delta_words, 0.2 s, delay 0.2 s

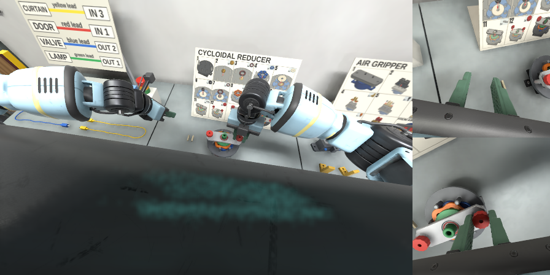R 129 482 307, 0 100 0, 93 0 -36, 26. L -148 435 396, 38 79 48, 78 0 -62, 35. Base. Camera 1429, 0 84 54, 100 0 0

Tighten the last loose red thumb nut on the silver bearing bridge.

R away 1 cw 51 close 26 L right 0 B500500500
